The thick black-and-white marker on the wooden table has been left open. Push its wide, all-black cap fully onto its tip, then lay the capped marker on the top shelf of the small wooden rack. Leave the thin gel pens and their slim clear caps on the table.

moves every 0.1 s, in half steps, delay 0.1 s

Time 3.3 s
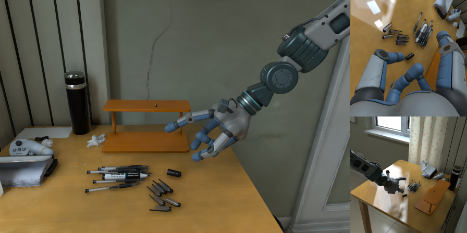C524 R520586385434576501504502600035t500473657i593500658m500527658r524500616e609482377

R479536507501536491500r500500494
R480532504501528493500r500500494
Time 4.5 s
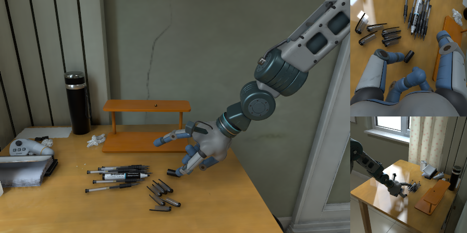C524 R513600388443580520533500594035t500473657i593500658m500527658r524500599e590488369

R490520502
R494514500
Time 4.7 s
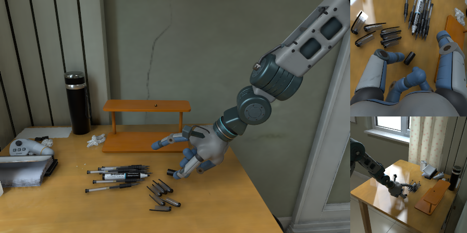C524 R511602389443580520533500594035t500473657i593500658m500527658r524500599e588490369

hold
hold
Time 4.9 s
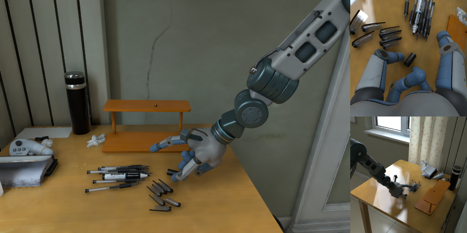C524 R511604389443580520533500594035t500473657i593500658m500527658r524500599e586491369

hold
Rt500503500m500498500
Rt500513500m500493501
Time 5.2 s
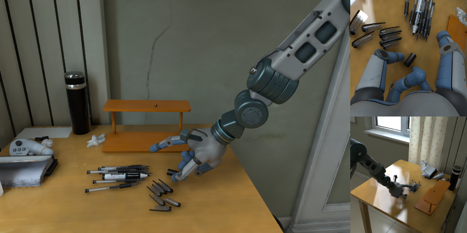C524 R511604389443580520533500594035t500473657i593500658m500527658r524500599e586491369

hold
Rm500493501
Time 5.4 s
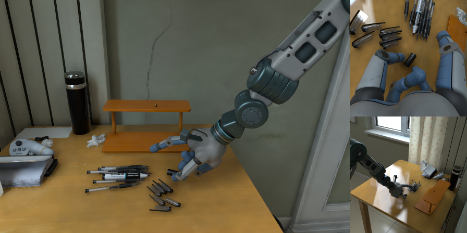C524 R511604389443580520533500594028t500477658i593500658m500525658r524500599e586491369

Rm500492499
hold
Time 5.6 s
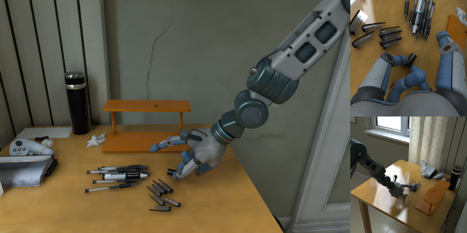C524 R511604389443580520533500594016t500485658i593500658m500520659r524500599e586491369

Rt500501500m500492498
Rt500502500m500490497
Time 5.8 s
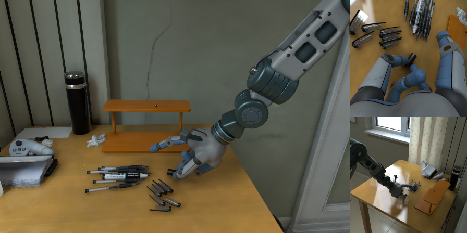C524 R511604389443580520533500594013t500485658i593500658m500517659r524500599e586491369

Rt500503499m500488496
Rt500505498m500487495
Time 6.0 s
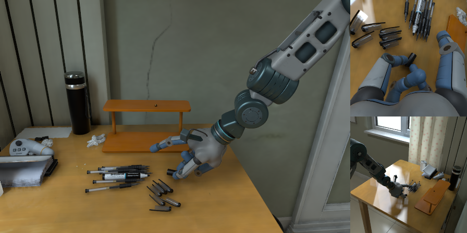C524 R511604389443580520533500594012t500485658i593500658m500515659r524500599e586491369

Rt500507496m500487493
Rt500509495m500490494
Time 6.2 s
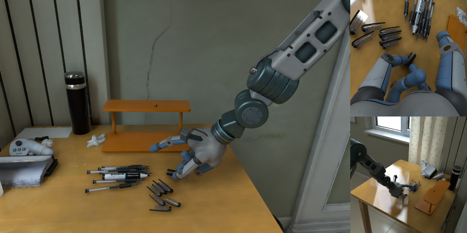C524 R511604389443580520533500594011t500484659i593500658m500514659r524500599e586491369

hold
R497502499500498500500
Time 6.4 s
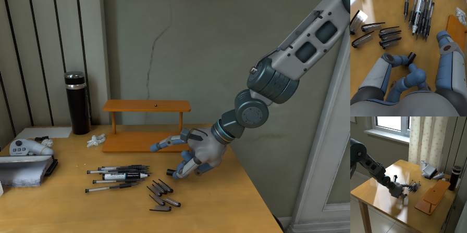C524 R511604389443580520533500594008t500486658i593500658m500512658r524500599e586491369

R491502499500490500500
R484502498500480500500
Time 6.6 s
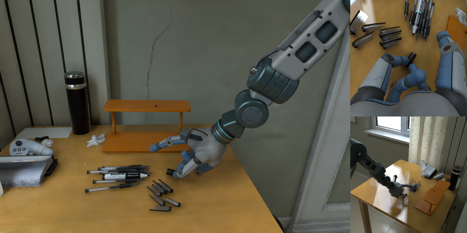C524 R511604389443580519532500595008t500487657i593500658m500513657r524500599e586491369

R480502500500472500500
R476500499500466500500
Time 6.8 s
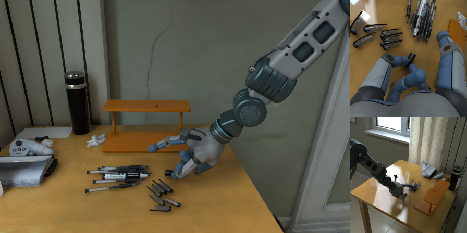C524 R509604388442580516526500597008t500487657i593500658m500513657r524500599e586492371

R473500498500464500500
R473500498498466501500
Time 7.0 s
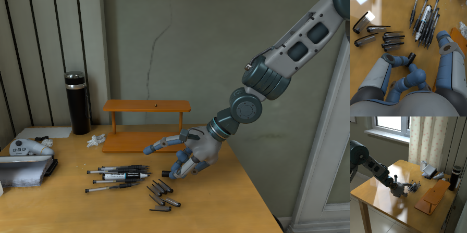C524 R507604388440580509514500599008t500487657i593500658m500513657r524500599e587493375

R473500498498476501500
R473500498498486501500
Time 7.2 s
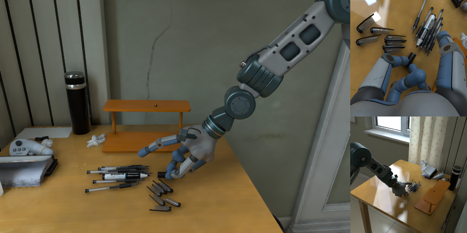C524 R504604388440580501502500600007t500487657i593500658m500513657r524500599e587495379

R474500496
R477500497
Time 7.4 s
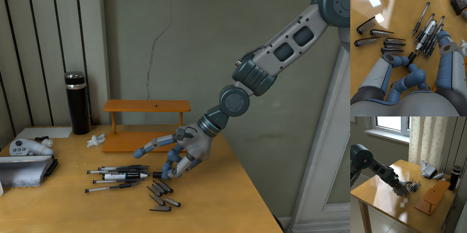C524 R501603387440580498496500600006t500488656i593500658m500512657r524500599e586496381

R477502497
R478502498t500493504m500507503
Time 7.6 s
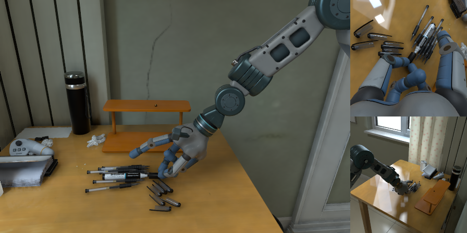C524 R498603387440580497496500600000t500490655i593500658m500509655r524500599e584497381

R477502497t500488506m500513505
R477504497t500485507m500517507
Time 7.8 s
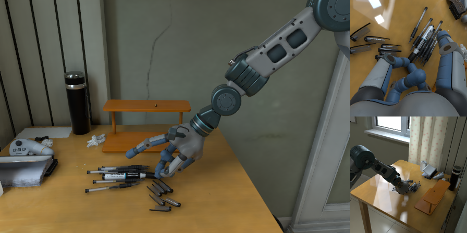C524 R496603387440580497496500600000t500490656i593500658m500509655r524500599e583498380

Rt500493503m500511504
R496498502t500504499m500499500
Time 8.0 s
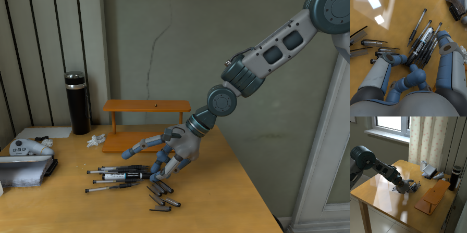C524 R494604386440580497495500600021t500480661i593500658m500519659r524500599e582499380

R500500500500500500500t500508497m500491497
Rt500507497
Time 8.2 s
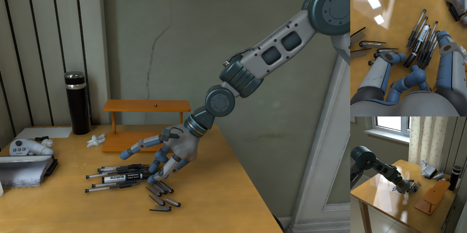C524 R493604386440580497496500600026t500479661i593500658m500523661r524500599e581500380

Rt500504498
Rt500504497m500495497
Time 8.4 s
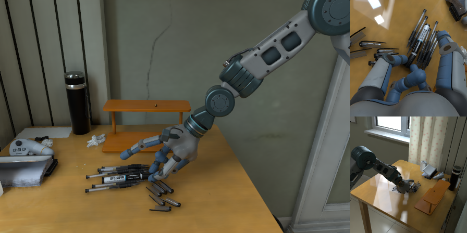C524 R493604386440580497496500600014t500484659i593500658m500517659r524500599e581500380

Rt500505496m500493496
Rt500500497m500500498
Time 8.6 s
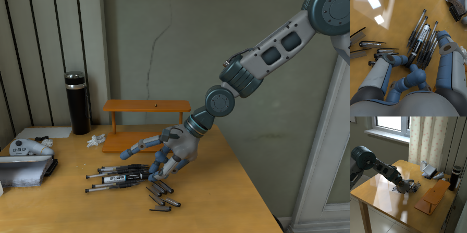C524 R493604386440580497496500600013t500485659i593500658m500516659r524500599e581500380

Rt500491498m500504499
Rt500488499m500507500
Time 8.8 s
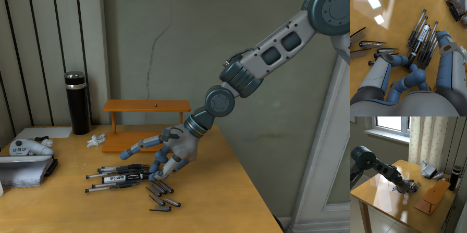C524 R493604386440580497496500600013t500485657i593500658m500517658r524500599e581500380

Rt500487502m500508501
Rt500498502m500503501
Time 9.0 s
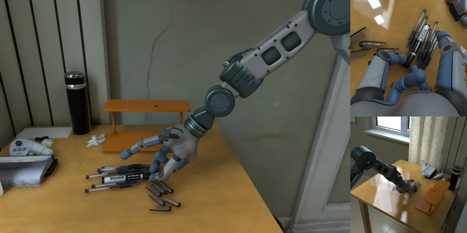C524 R493604386440580497496500600023t500478656i593500658m500520658r524500599e581500380

Rt500505502m500500499
Rt500507500
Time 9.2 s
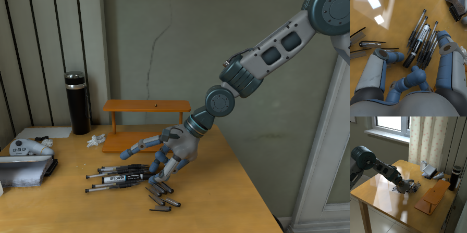C524 R493604386440580497496500600033t500472658i593500658m500524658r524500599e581500380

Rt500505500
hold
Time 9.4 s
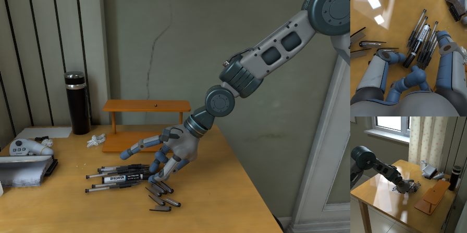C524 R493604386440580497496500600026t500478658i593500658m500522658r524500599e581500380

hold
hold
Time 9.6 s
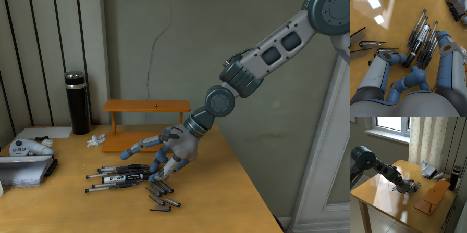C524 R493604386440580497496500600024t500480658i593500658m500522657r524500599e581500380

R499486498
R495474498
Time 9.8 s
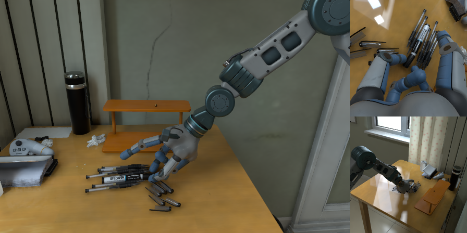C524 R493604386440580497496500600024t500480658i593500658m500522657r524500599e581500380

R476476495500494500500
R456488494500490500500
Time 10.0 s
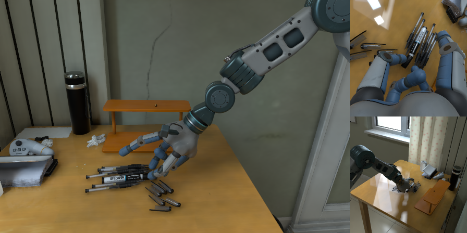C524 R492600386440580497495500600024t500480658i593500658m500522657r524500599e582498379

R456496492500490500500
R467496494500492500500
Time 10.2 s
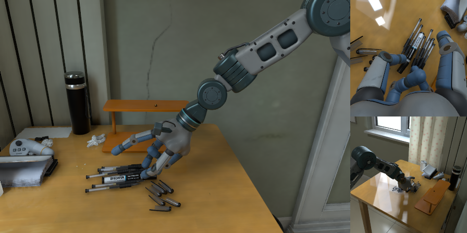C524 R487600385440580494491500600024t500480658i593500658m500522657r524500599e580500379

R482498499
R494500500
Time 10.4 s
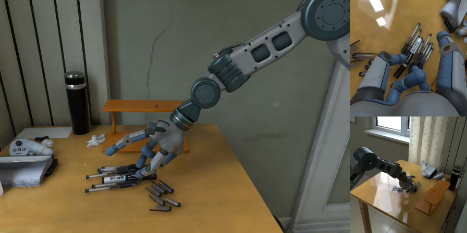C524 R484599385440580493488500599024t500480658i593500658m500522657r524500599e578502380

R499500498501500502500
hold
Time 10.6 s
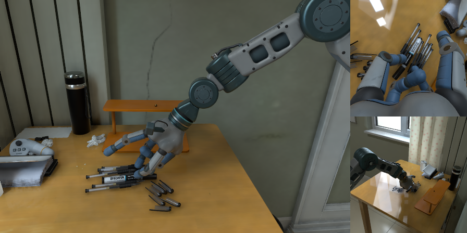C524 R484599385440580493488500599024t500480658i593500658m500522657r524500599e578503380

R500500500
Rt500509500m500493501
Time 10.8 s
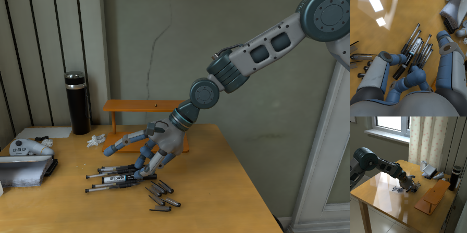C524 R484600384440580493488500599024t500480658i593500658m500522657r524500599e578503379

hold
Rm500493500
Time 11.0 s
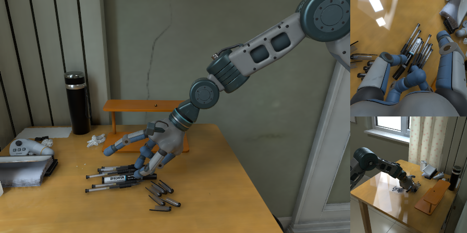C524 R484600384440580493488500599016t500484658i593500658m500519658r524500599e578503379

Rm500494500
hold
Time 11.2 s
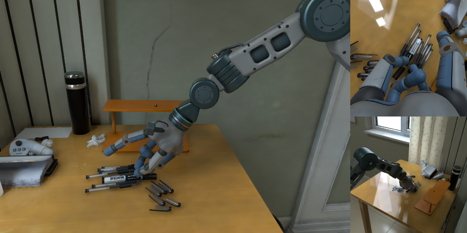C524 R484599384440580493488500599008t500488658i593500658m500515658r524500599e578503379

Rm500497500
hold
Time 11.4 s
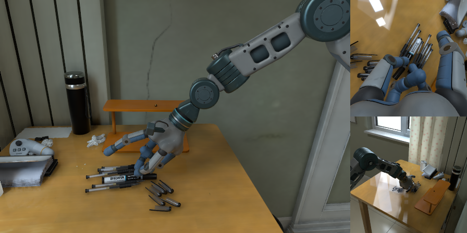C524 R484599384440580493488500599005t500489658i593500658m500512658r524500599e578503379

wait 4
R498504501
R496508502
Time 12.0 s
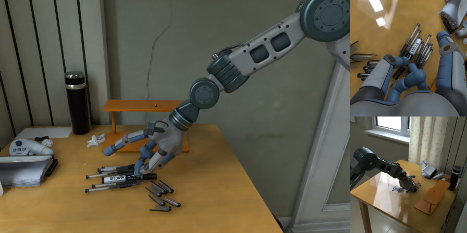C524 R484600384440580493488500599004t500489658i593500658m500512658r524500599e578503380

R496508502
R498506501
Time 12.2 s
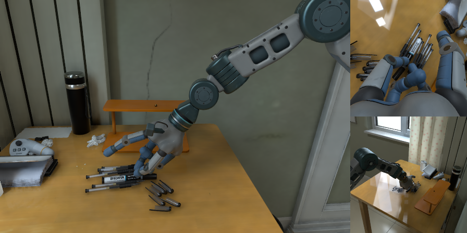C524 R483600385440580493488500599004t500489658i593500658m500512658r524500599e577503380

R500506500
R500506500
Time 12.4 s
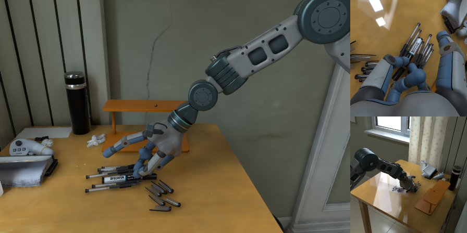C524 R483601385440580493488500599004t500489658i593500658m500512658r524500599e577504380

R502506499
R502506499
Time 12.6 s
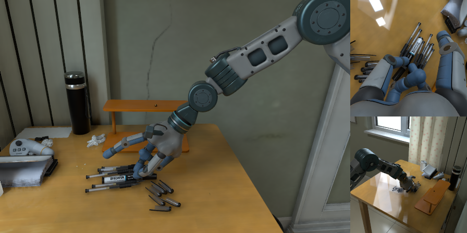C524 R483602385440580493488500599004t500489658i593500658m500512658r524500599e577504380

R502506499
R500506500t500499500
